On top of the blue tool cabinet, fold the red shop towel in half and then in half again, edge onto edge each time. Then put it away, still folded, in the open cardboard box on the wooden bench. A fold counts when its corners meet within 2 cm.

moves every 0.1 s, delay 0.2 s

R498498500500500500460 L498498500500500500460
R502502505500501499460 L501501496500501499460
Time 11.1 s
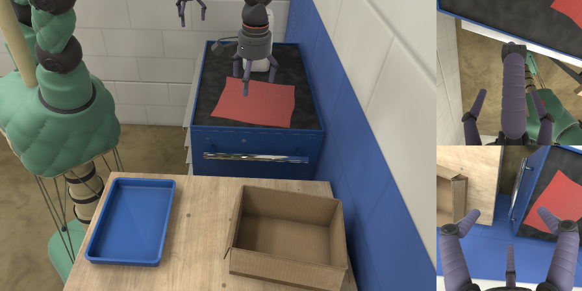C542 R521615448500600500433500574102e439524441 L470626583500600500567500426102e388536569

R508507513500503499460 L506505489500503498460
R517515524500505498500 L513511479500505497500
R526523534500507497460 L520516470500507496460
R532528542500509496460 L525520463500509495460
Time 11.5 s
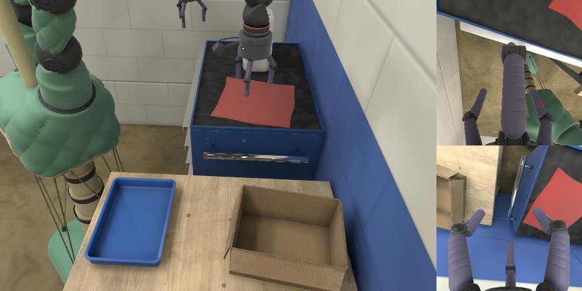C542 R522616449500600500434500575090e440525442 L470627582500600500566500425101e388536568

R535531546500510496470 L527522459500510495461
R536532549500511495500 L527523457500511495500
R536532549500511495500 L527523457500511494500
R536533550500511495500 L528523457500511494500
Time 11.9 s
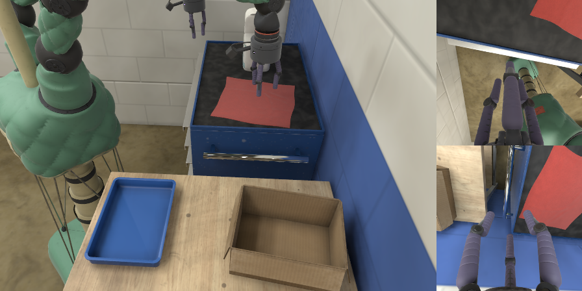C542 R533626463504600500442502582053e449531446 L479634570505600500558497419031e393539564

R537532550500511495500 L528524457499511494500
R537533550500511495500 L528523457499511494500
R538532549500511495500 L528523457499511494500
R537533549500511495500 L528523457500511494500
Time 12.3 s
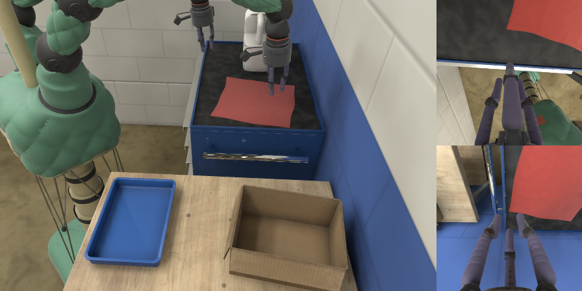C542 R544636476507600499451505587032e461541455 L487641558510599499549494413031e400544557

R537533549500511495500 L528523457500511494500
R536533549500511494500 L528524457500511493500
R536534548500512494500 L527525457500512493500
R531535543500511494500 L523529458500511494500
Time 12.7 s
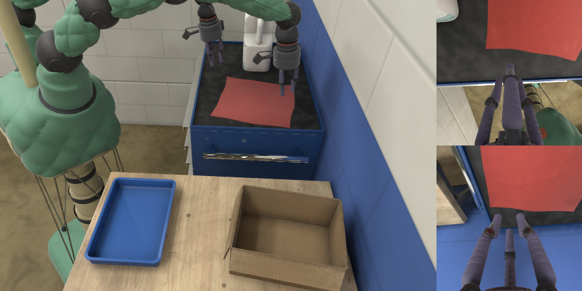C542 R556647492511599497462507592032e471555466 L497648545516599497537491408031e407550550

R525537534 L518533462
R516535522 L511534468
R508530511 L504531476
R502520504 L500522484
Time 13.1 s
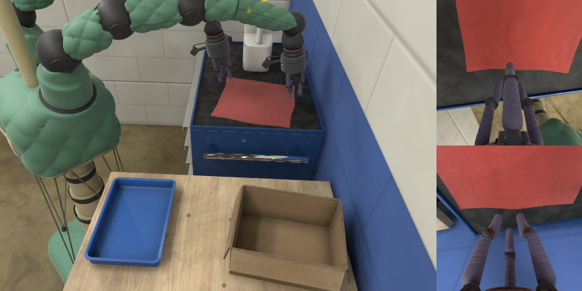C542 R567658506516599495473509596032e478574478 L505658532521598495526490404031e413559543

R499510501 L498512491
hold
hold
hold
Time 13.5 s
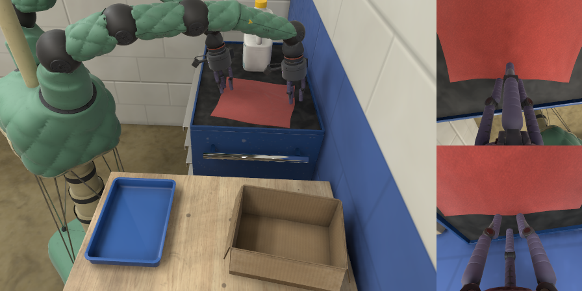C542 R570667508517598495475509596032e480582481 L506667525522598495525489404031e416565539

hold
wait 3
R496496500 L497497501
R495496499
hold
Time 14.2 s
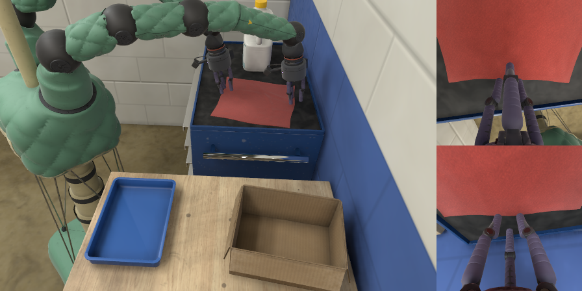C542 R570667508517598495475509596032e480583481 L506667525522597495525489404031e416565539

L497497500
hold
hold
hold
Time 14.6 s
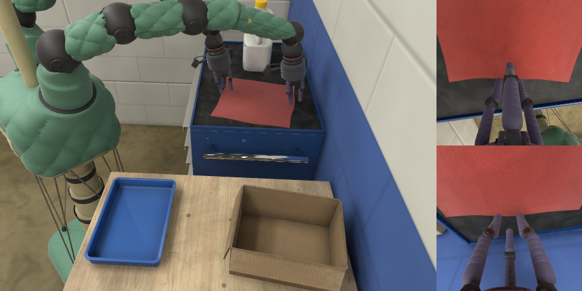C542 R569667508517598495475509596032e479581481 L506667525522597495525489404031e416564539

R499501500 L500502499
R501509500501500500500 L503510498
R503515500 L505516497499499500500
R502517500501499500500 L505518498
R501515500500499500500 L503515499
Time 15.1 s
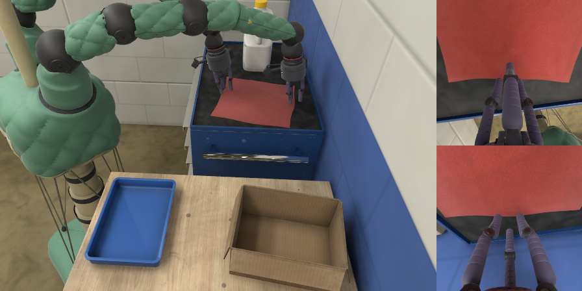C542 R569668508517598495475509596032e480582481 L506667525522597495525489404031e416565539

R499509500 L501510499
R498508500 L498509499
hold
hold
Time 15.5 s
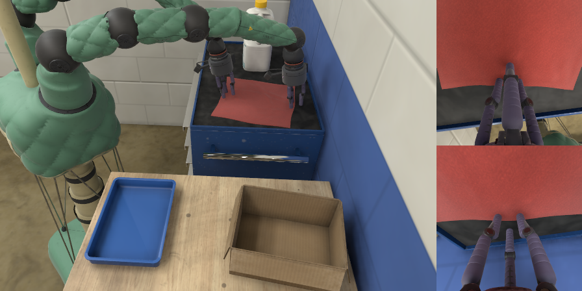C542 R571671508517598496474508596032e481587482 L508671525522597494526488404031e418570538

hold
R497509500500500500468 L498509499500500500469
L498510499
hold
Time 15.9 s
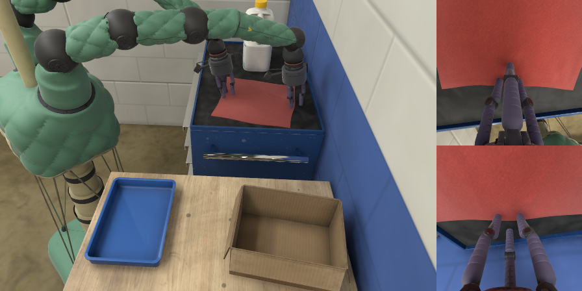C542 R571671508517598496474508596032e481589482 L508671525522597494526488404031e418571538

hold
R497508500
hold
hold
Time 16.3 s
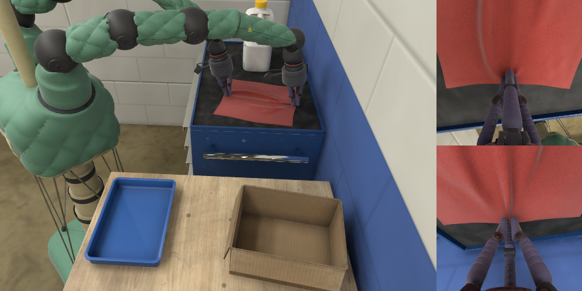C542 R571672508517598496474508596005e481589482 L509672524522597494526488404004e419571538

hold
hold
R496494497500502501500 L497494502501503501500
R494480494500505501500 L497480506503507502500
R489464487501512500500 L499464514507514501500
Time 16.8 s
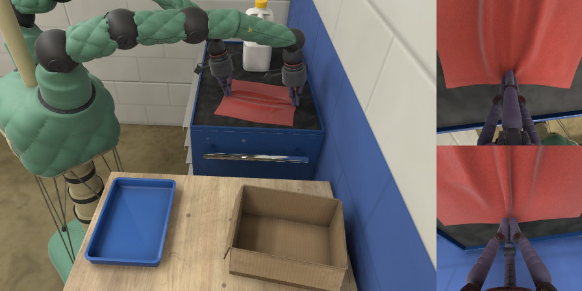C542 R571672508517598496474508596004e481589482 L509672524523597494526488404003e418571538

R484449481502520498500 L501450523511521499500
R477447476504526498500 L502449528514526497500
R473454474504530498500 L504456531516529496500
R471463474505531498500 L509464532516530495500
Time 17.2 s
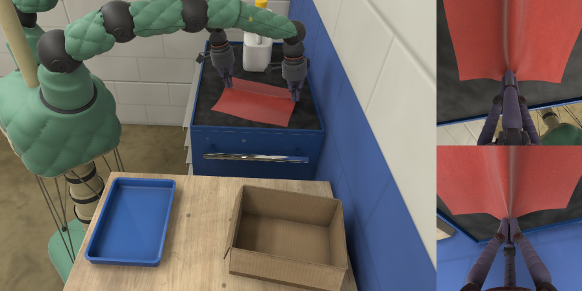C542 R568662504517598495488507599004e479578479 L509662529522598498511496401003e417566539

R470469475504532497500 L512469531516530493500
R467472477504532496500 L514471529515531492500
R464473479504532496500 L515473527515531490500
R461475482503532496500 L517475525514531488500
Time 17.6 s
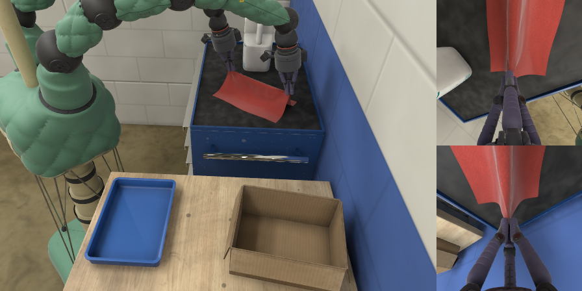C542 R560651496519598494522502598004e473561471 L513651539528596506478513403003e414560542

R460476484503532496500 L519478523512530487500
R458479487502533495500 L521480520511530486500
R457480489502533495500 L523480517510530485500
R456481493502533495500 L524481514509531484500
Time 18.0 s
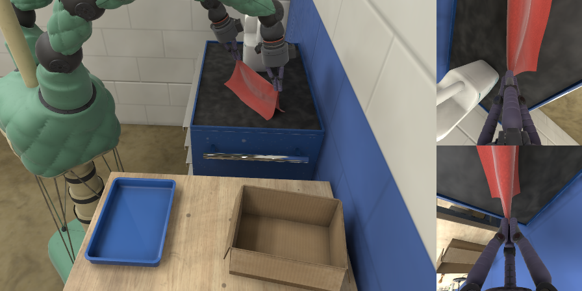C542 R548644491521597491554496584004e463548465 L518644547542590508451530418003e411556546

R456482495501532495500 L524483512507530484500
R459485498501529495500 L522486508505527485500
R465489500500525496500 L519489506504523487500
R476493501500517497500 L512492504502515491500
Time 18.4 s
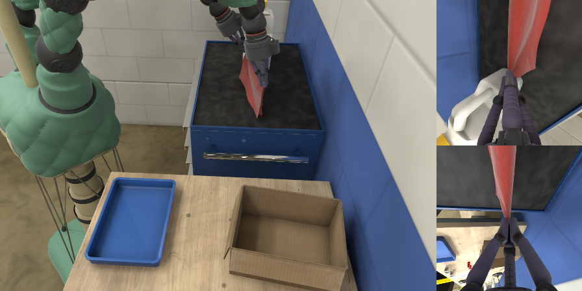C542 R535638488523596485579491561004e453539461 L526639551557582499433546441003e410555551

hold
hold
hold
L498499500500501499500
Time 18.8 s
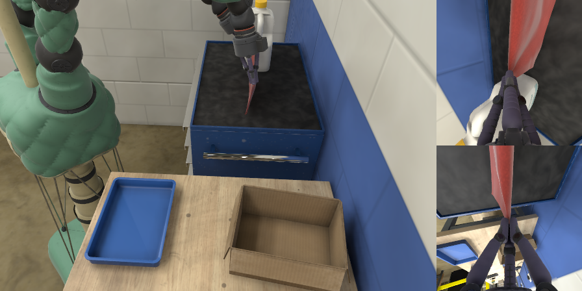C542 R528636489523596481588488545004e448536460 L531637552564576491429554454003e410557555

L498498500
hold
hold
hold
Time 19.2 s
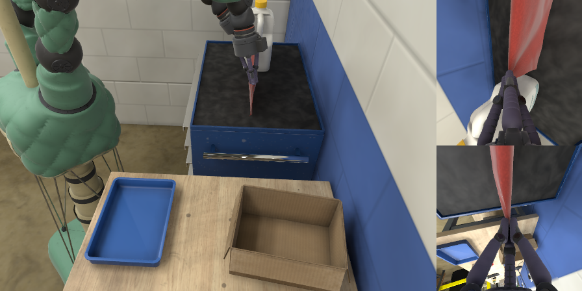C542 R528637489522596481589488545004e448536460 L531637552564576491430554454003e410557555

hold
R499498500
hold
hold
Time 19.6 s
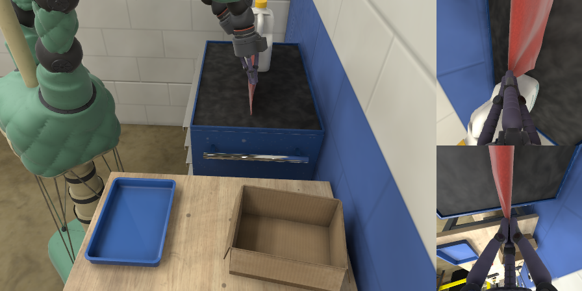C542 R528636489523596481588488545004e448536460 L531637552565576490429554454003e410557555

hold
R487501501500501498500 L487500501500500501500
R475505501500501495500 L475503502
R462512502500501493500 L462511503499500502500
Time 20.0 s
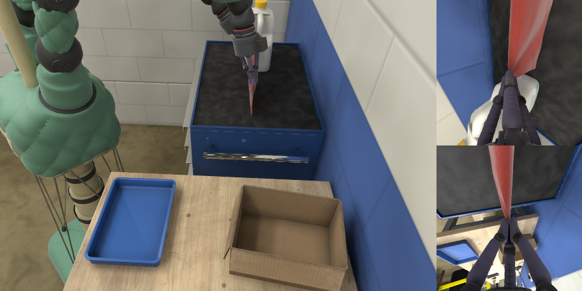C542 R528636489523596481588488545004e448536460 L531637552565576490429554454003e410557555

R455520502500500491500 L455519503498501503500
R453529502500500491500 L453529503497502504500
R454536503500500491500 L455535503497502505500
R456540503500500491500 L457539503497502505500
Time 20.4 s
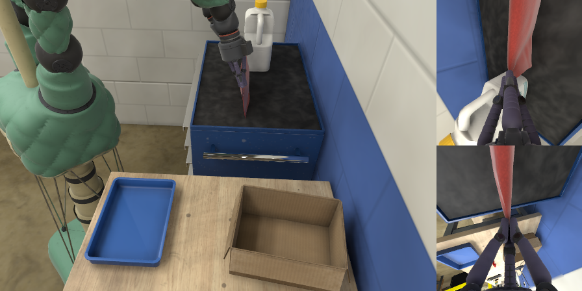C542 R519640489528594481588482544004e442534459 L522640553563577490428553454003e405552558

R457541503500500491500 L458540503497502505500
R456541502500500491500 L457540502497502505500
R456539502500500491500 L457539502497502505500
R457535503500500492500e480525504 L458536502498502505500
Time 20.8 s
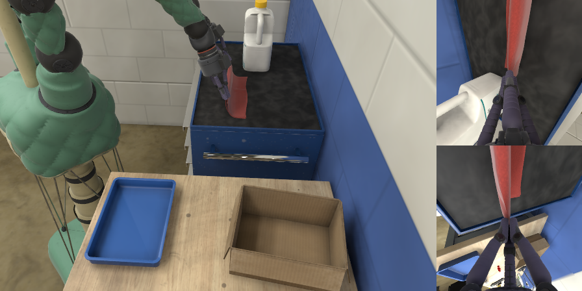C542 R506652490538591480586474544004e436536458 L509652553559580486425547454003e402551563

R460530503500500492500e479525504 L461530503498502504500
R466523502500500494500 L466523502498502503500
R473517501500500495500 L473516502
R483509501 L482510500
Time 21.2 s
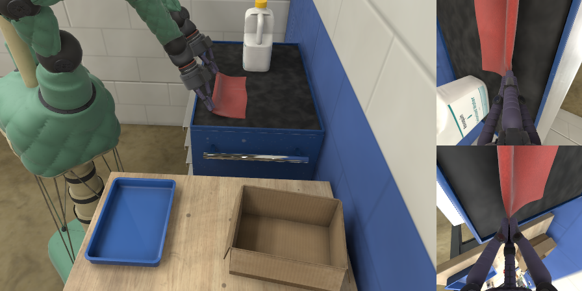C542 R491665491546586480583466545004e430544460 L495665554554582482421542455003e400553567

hold
R496500500 L495501500500500501500
hold
R498499500
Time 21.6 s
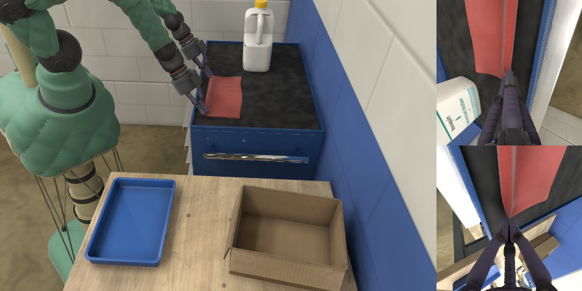C542 R486669491549585480582463545004e426547460 L489669554553583480420540455003e397554568

L498498500
hold
R498498500500500499500
hold
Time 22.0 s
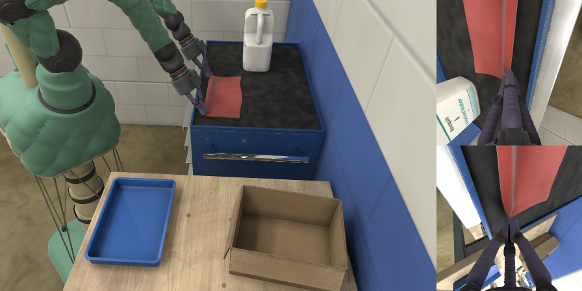C542 R486669491549585480582463545004e426547460 L489669555552583480420540455003e398554569

L498499500500500499500
hold
hold
hold
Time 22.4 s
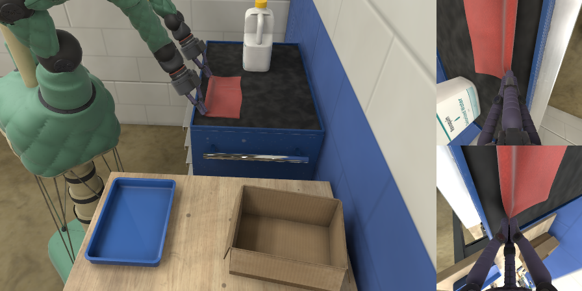C542 R486669491550584480581463545004e426547460 L489669554552583480420540455003e398554569

hold
R499499500500500500534 L499498500500500500535
hold
hold
R499498500
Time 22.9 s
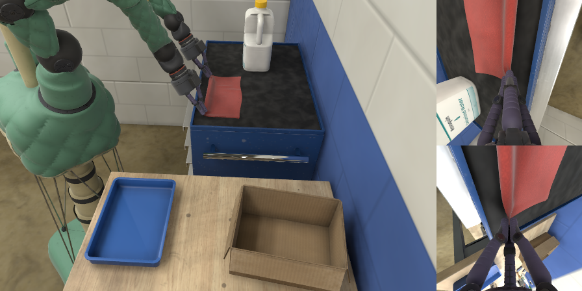C542 R486669491550584480581463545004e426547460 L489669555553583480420540455003e397554569

hold
hold
hold
hold
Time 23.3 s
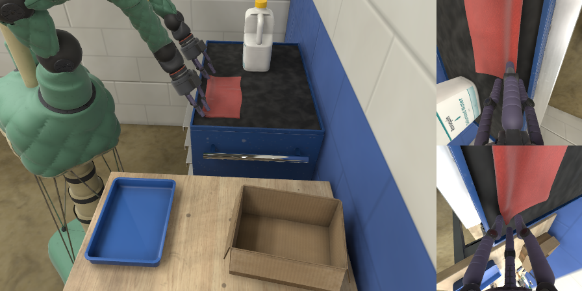C542 R486669491550584480581463545033e426547460 L489669554553583480420540455038e397554569

R498498500
R496496500500500502500 L497496500500500503500
R494493500500500504500 L495493499500500507500
R493489501500500506500e498492497 L493489499500500512500
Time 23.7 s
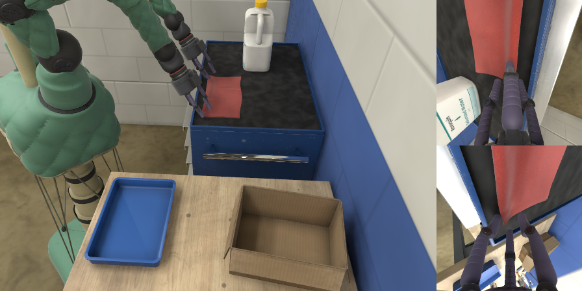C542 R486669491550584480581463545037e426547460 L489669555553583480420540455038e397554569

R492484502500500509500e498488496 L489484498501500519500
R492480505501501512500e502485497 L485480498501498525500
R500479511503503512500 L485479495499490524500
R509482516505506511500 L486482492496479519500
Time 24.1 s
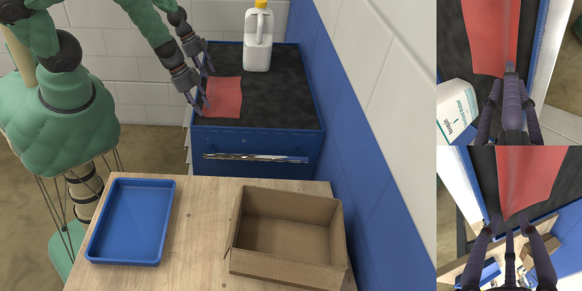C542 R485667491546587480583466545038e425545459 L488667554546587480417533455038e399551568

R519487521507509509500 L488486487493469512500
R525490523508511507500 L490489484491462506500
R529493525509513506500 L491491481490459503500
R532494527509513505500 L492492479490457501500
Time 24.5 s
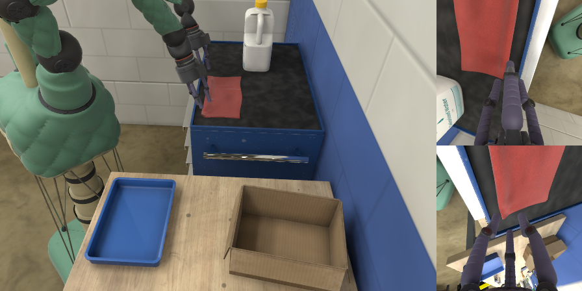C542 R486661495533593482589476539038e429541460 L484661552526595482420511440038e400548564

R534494529509513504500 L492493477490457501500
R535494529509513504500 L493493476490456501500e499487485
R535494529509513504500 L492494477489457501500
R535494528509512504500 L493494477490457500500
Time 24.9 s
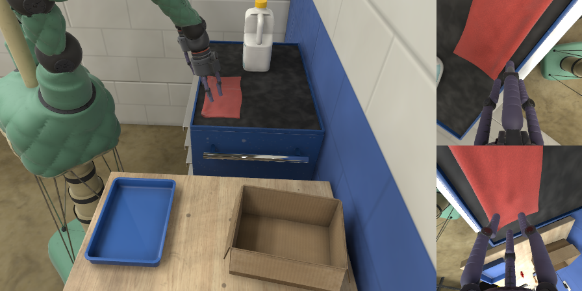C542 R495660502525596486594479526038e437542464 L482659546530594485449502414038e397543560

R533495527508512504500 L493495478490457500500
R530495525508512504500 L495495478490457501500
R528498523508512503500 L501498476490461501500
R526502522507510503500 L507502473492466500500
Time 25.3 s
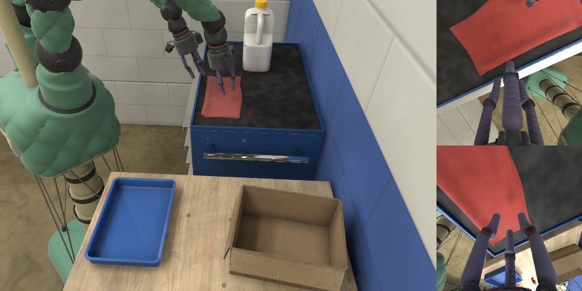C542 R508659512518598493598482509038e445545469 L480658538536593491500491400038e396539555

R520509517505507502500 L517509471494476500500
R513514512 L525514471
R506516506 L528515475
R502514503 L525514479
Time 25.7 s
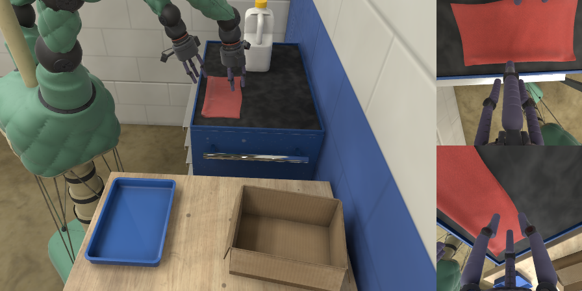C542 R516659519514599498599486497038e452550474 L481658531537593497534483407038e398540547

L516509487
R498503500 L508504492
hold
hold
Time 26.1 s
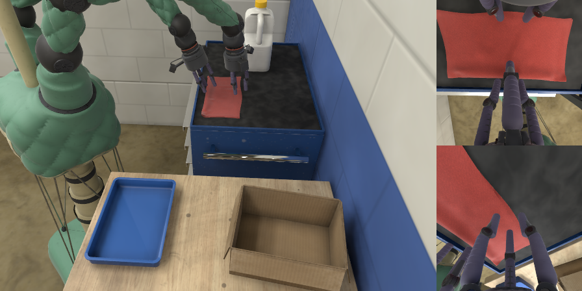C542 R519664521513599499599487495038e455554476 L490664523537593498541481411038e405547541

hold
hold
R499504503 L500503503
R500514508 L502513510
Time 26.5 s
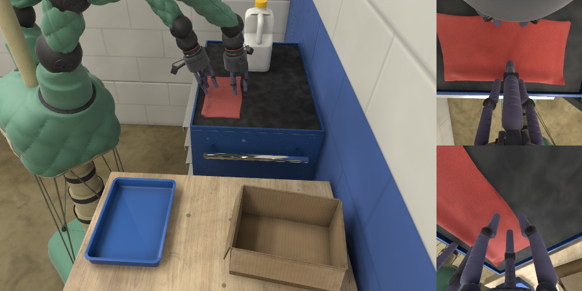C542 R519665521514599499599486495038e455554476 L491664522537593498541481411038e405548541

R500521511500501499500 L503521513
R500523510 L502523511
R500518506501501499500 L502518506
R499512502 L500512502
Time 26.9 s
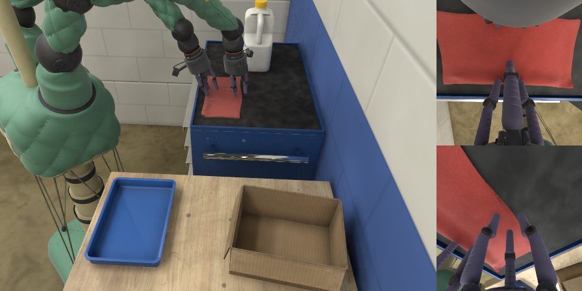C542 R519669523514599499599486494038e456557477 L492669525537593498541481411038e407551542

R498509499 L499508500
hold
R498509500
hold
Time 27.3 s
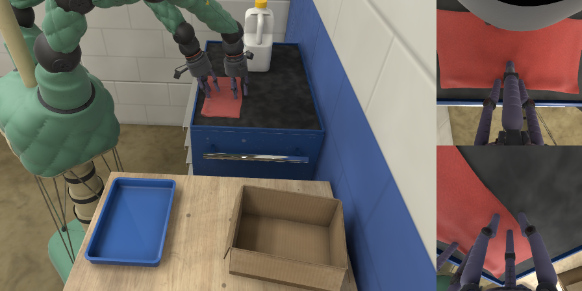C542 R520671524515599500599485493038e457559479 L493671526538592498541481411038e409554543

hold
R497508500500500500462 L498507499501501500490
R497506500 L497506499501501500490
R497504499 L497505499500501500490
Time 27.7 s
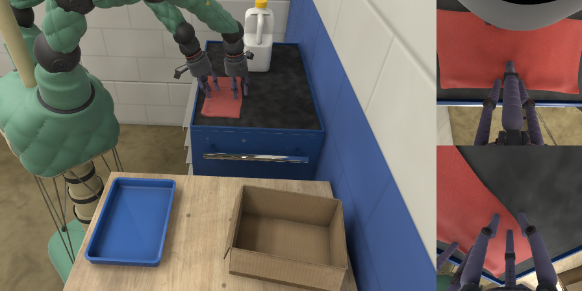C542 R520671524514599499599486493038e458560479 L493671526538593498541481411038e409554543

R497503499 L497505500500500501500
R497502499 L496504500500500501490
L495503499500500501490
L495503499500500501490
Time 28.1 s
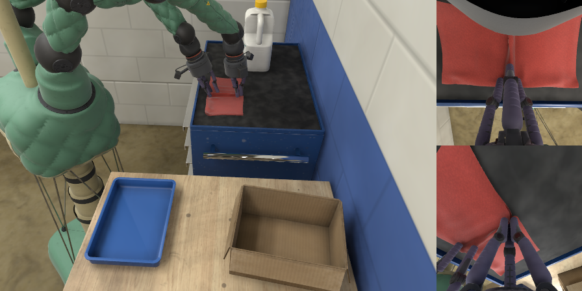C542 R519672524514599499599486493006e457560479 L493671526538592498541481411028e409554543

L495504499500500501490
hold
R499501500 L496503499500500500490
L497503499500500500491
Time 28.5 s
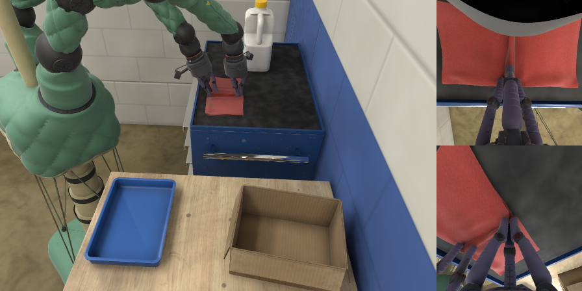C542 R519672524514599499599486493006e457559479 L493671526538593498541481411024e409554543

L497503499500500500492
R499502500 L497502500500500501495
L497503500500500501495
L497503500500500501495
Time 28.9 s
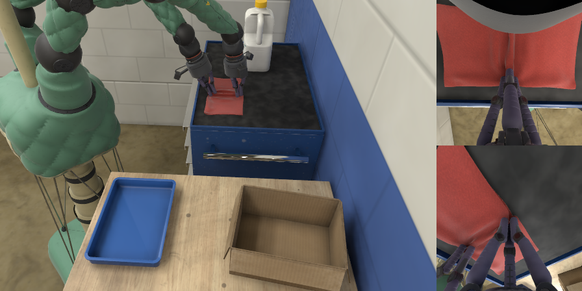C542 R519672524514599499599486493006e457559479 L493672526538592498541481411010e409554543

hold
hold
R499501499 L497503500
L497503500
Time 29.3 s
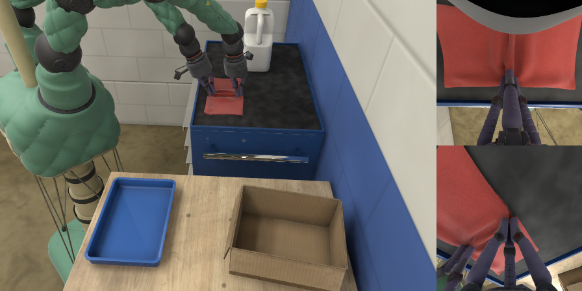C542 R519672524514599499599486493006e457559479 L493672526538593498541481411006e409554543

L497504500
hold
hold
R499502500
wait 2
R499489501 L496492500500501501500
R499475503501500500500 L497479502501502501500
R500458508504500500500 L498461507504501501500
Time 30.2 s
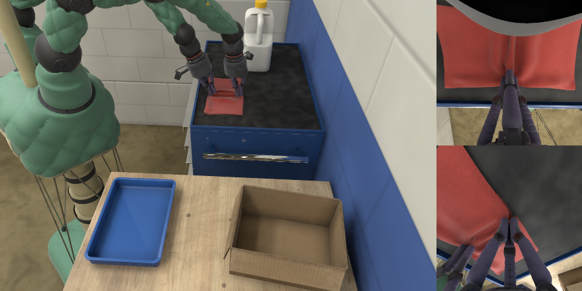C542 R519672524514599499599486493005e457559479 L493672526538592498541481411006e409554543

R501444513507500499500 L500446513507501500500
R502439520511499499500 L500441520511500499500
R503439527515499499500 L502442527515499499500
R505443534518499499500 L504445534518499499500
